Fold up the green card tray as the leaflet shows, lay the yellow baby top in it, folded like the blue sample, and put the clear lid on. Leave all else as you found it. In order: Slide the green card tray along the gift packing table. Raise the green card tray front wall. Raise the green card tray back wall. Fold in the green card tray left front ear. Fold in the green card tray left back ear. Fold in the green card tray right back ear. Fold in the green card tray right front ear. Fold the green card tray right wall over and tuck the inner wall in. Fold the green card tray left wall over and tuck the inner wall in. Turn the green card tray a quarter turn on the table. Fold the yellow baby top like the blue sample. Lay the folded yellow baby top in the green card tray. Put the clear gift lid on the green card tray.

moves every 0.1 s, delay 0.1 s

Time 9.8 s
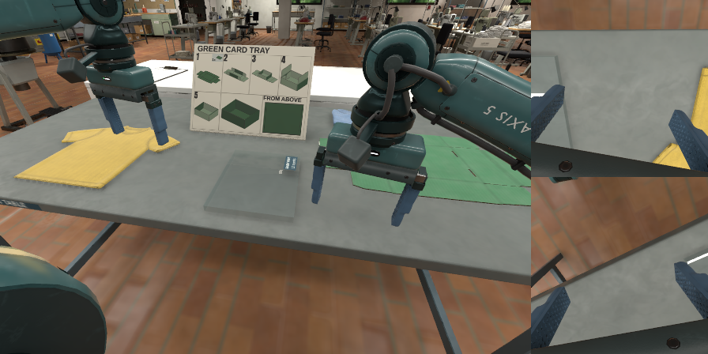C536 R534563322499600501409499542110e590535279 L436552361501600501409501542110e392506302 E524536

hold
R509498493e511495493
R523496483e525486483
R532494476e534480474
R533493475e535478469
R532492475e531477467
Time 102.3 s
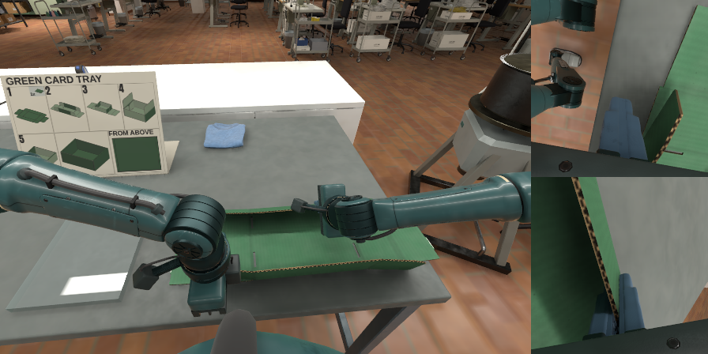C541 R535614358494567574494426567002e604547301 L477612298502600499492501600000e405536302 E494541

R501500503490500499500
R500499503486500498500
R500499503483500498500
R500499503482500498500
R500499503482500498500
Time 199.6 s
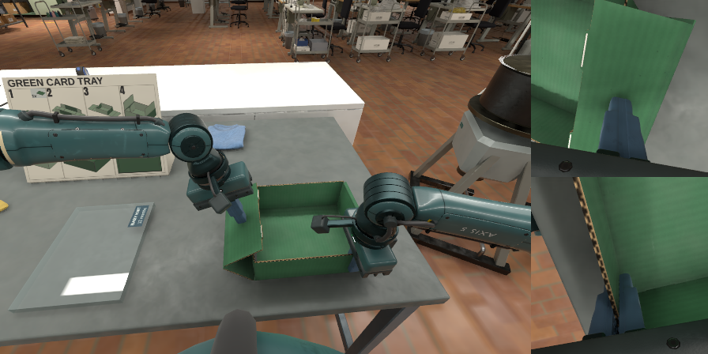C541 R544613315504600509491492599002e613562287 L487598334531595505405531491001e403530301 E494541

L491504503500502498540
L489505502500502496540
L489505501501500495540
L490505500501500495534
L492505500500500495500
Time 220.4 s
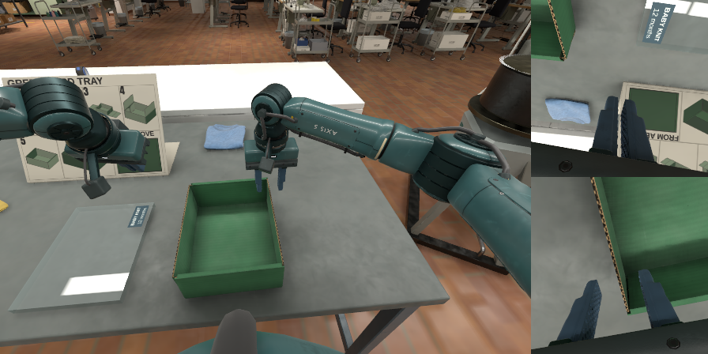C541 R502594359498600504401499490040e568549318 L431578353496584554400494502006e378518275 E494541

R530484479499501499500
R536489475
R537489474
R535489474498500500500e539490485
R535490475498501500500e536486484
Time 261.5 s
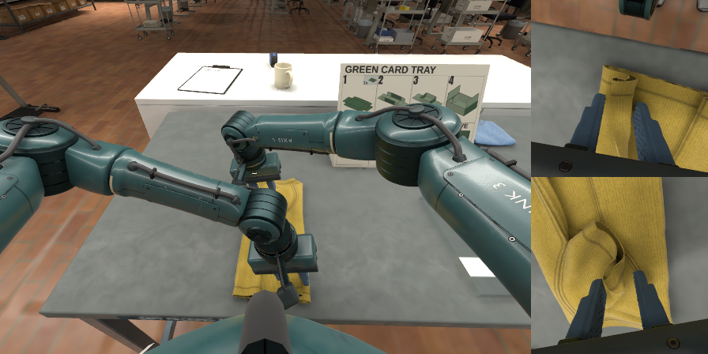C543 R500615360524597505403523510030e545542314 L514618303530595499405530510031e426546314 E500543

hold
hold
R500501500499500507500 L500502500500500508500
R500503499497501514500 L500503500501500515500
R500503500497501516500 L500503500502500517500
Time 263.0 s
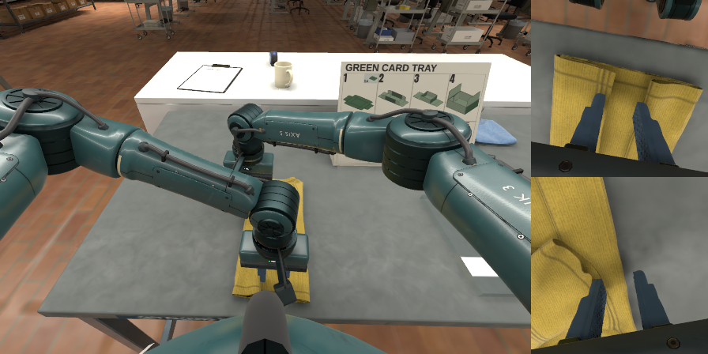C543 R488612359497600501401496510030e550543315 L501615304504600501401504510031e428537315 E500543

R502479494500500505500 L486480500499500496500
R503486496 L492487500
L498496500500500499500
L500500500
hold
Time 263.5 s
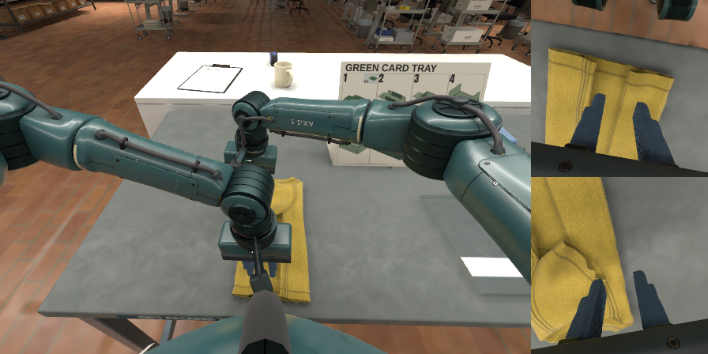C543 R489606358492600501401492510030e555540315 L497609304508600501401508510031e421534314 E500543

R501500499500501500500
R507500496500503500500 L499500500501503500500
R515499493500507501500 L498500500502507499500
R524498488500511502500 L497500500502511499500
R532498484500514502500 L496500499503514499500
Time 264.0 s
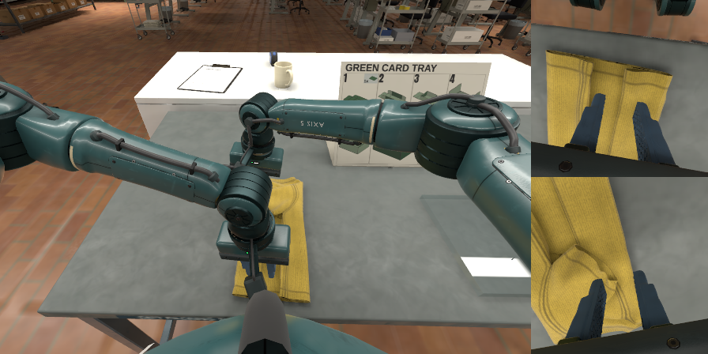C543 R495606354491600502402491520030e563539314 L496609304509600502402509520031e420534313 E500543

R535498483499515502500 L496500499503516498500
R534497484499515502500 L496500499503516498500
R534497484499515502500 L496500499503516498500
R535497484499515502500 L496499498503516499500
R535497484499515503500 L495499498504516499500
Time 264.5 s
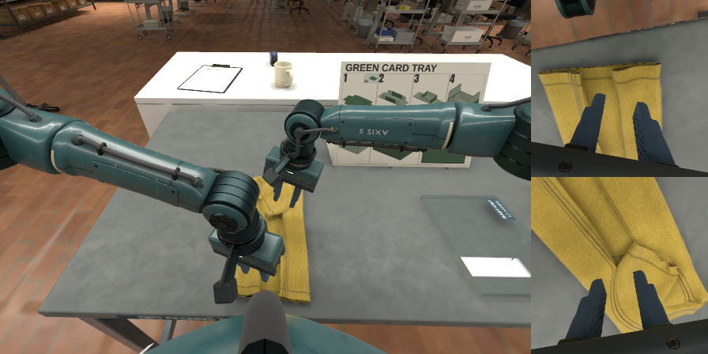C543 R512605346488599504411487544030e582538310 L494609304513599505412510546031e416534312 E500543

R534497483499515503500 L495499499504516499500
R530497482499515502500 L495499499503516499500e493495497
R524498482499515502500 L496499499503516499500e493495497
R514500481498516502500e518497486 L495499499504516499500e492495497
R504501479497517502500 L495500499503516498500
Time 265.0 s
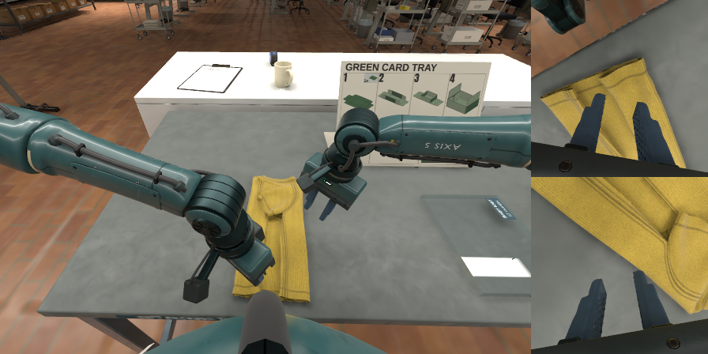C543 R528603336485599507428484567030e601536300 L491608303517598507430508571031e412531311 E500543

R498502478497517503500 L495499499503516498500
R495504477497517503500 L495500499504516499500
R495503477498517503500 L496500499504515500500
R495502477498516503500 L496500498503515499500
R495502477497517503500 L496499498503516499500
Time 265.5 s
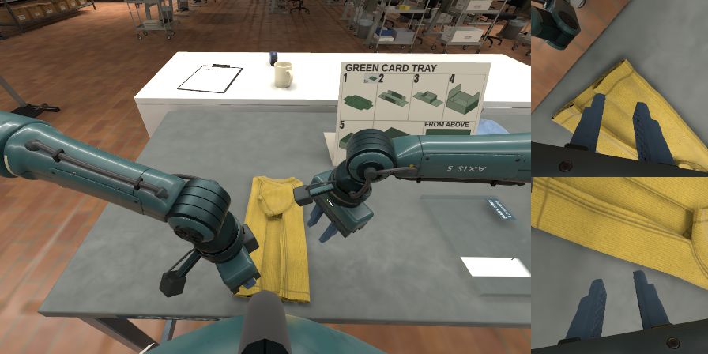C543 R527605323481598509456484588030e606538295 L488609302522597507456503590031e407531308 E500543

R495502476497517503500 L496499498504516499500
R495502476498517503500 L496500499504516499500
R495502476498517503500 L496500499504516499500e495495496
R495502476497517503500 L496499498504516500500
R495503477497517503500e502504499 L495499498504516500500
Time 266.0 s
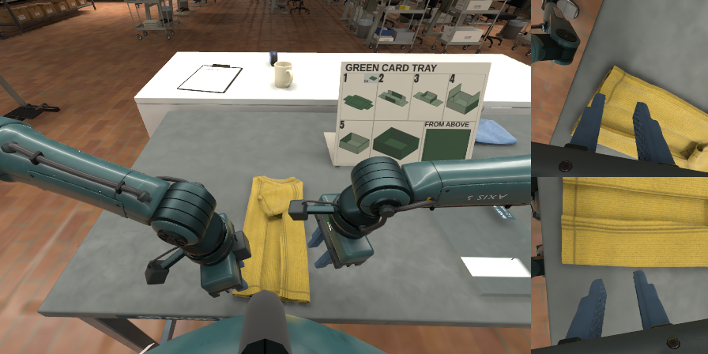C543 R524606311479597510484486598030e608540294 L486608301526596507482497598031e404529307 E500543

R494504478497517504500e499504500 L495500499503516500500
R493506479498516504500 L497503499503515499500
R491513482499512502500 L501511499503510500500
R490519487499507500500 L504519498502505501500
R491521493 L506520498501502501500
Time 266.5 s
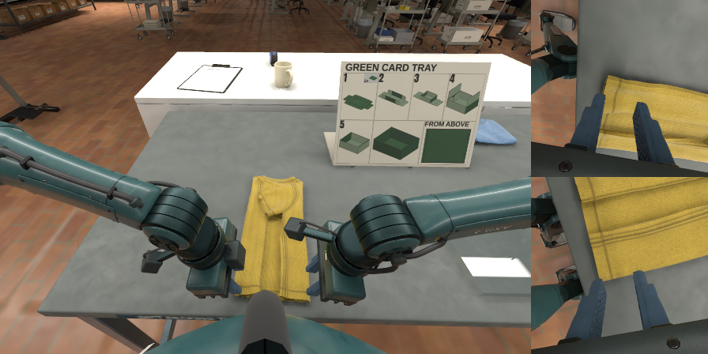C543 R520611299477597513512490599030e605546296 L485612301527596506507491599031e403530307 E500543

R494518498500501499500 L505517499
R497510499 L503510500
hold
R500500500
hold
L500500500
R500503500 L500502499
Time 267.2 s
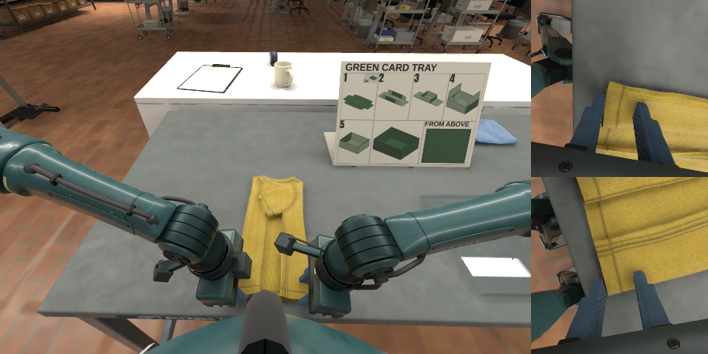C543 R518616298478597513513490599030e603549297 L487617301527596507508491599031e405534308 E500543

R500506500 L500505499
R500507499 L500507499
R500506499 L499507499
hold
R500503500500500500500
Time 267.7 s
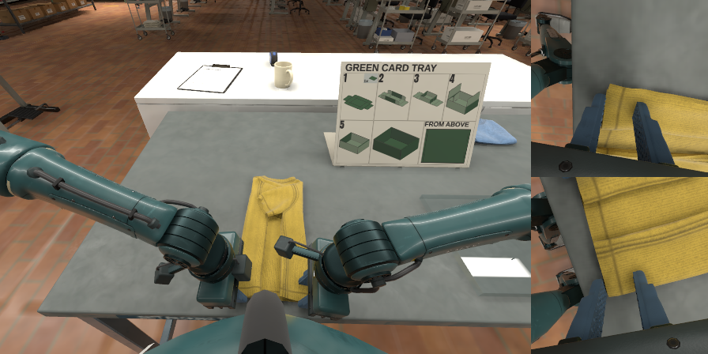C543 R518618298478597513513489599029e602551297 L487618300527596507508490599030e405535308 E500543

hold
hold
hold
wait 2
R500503500500500500492 L500504501501500500491
hold
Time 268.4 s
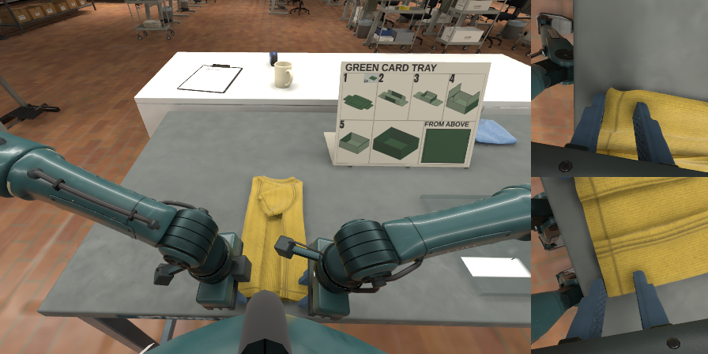C543 R518618298478597514513489599029e602550297 L487619300527596507508491599031e406536308 E500543

hold
R500503501500500500492 L499504501500499501492
hold
R501503501500501500494 L499503499499500500493
hold
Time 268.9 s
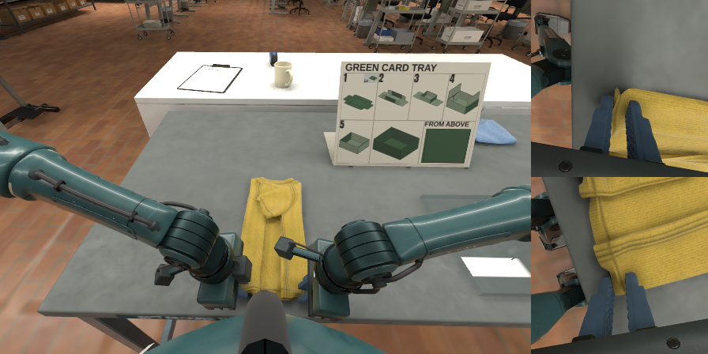C543 R518618298478597513512489599014e603551297 L487619301527596508507490599015e406536308 E500543

R500502501500500499497 L500504499499500500496
hold
R500502500500500500497
hold
L499504499499500501497
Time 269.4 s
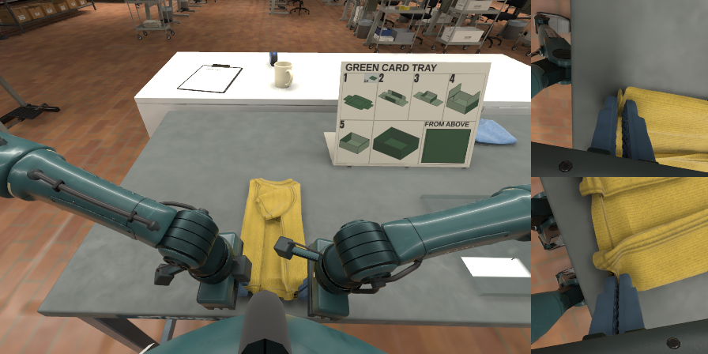C543 R518618298478597514513489599002e602551297 L487619300527596508508490599008e406536308 E500543

hold
hold
hold
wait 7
R500495501499500500500 L500496500
R501486501 L500488501498500500500
